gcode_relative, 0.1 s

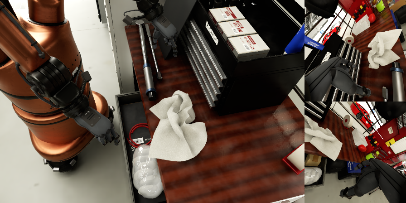R 592 -179 860, 4 1 -100, 100 1 4, 43, tips 13 0 105, 13 75 105, 5 37 63, -9 34 56. L 564 181 896, 2 0 -100, -100 -2 -2, 47, tips 13 1 105, 13 -80 105, 5 -37 63, -8 -33 56. Camera 854 -364 1417, -32 51 -80, 84 54 1

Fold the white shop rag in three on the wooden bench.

T1 G91 G1 X3.7 Y3.0 Z-6.8 A0.5 B-3.6 C0.8 S30.5
T1 M100 (thumb) 0.1 4.3 0.3
T1 M100 (index) 0.0 1.3 0.0
T2 G91 G1 X-1.7 Y-6.5 Z-4.8 A0.4 B-1.3 C1.5 S45.1
T2 M100 (index) 0.0 -1.9 0.1
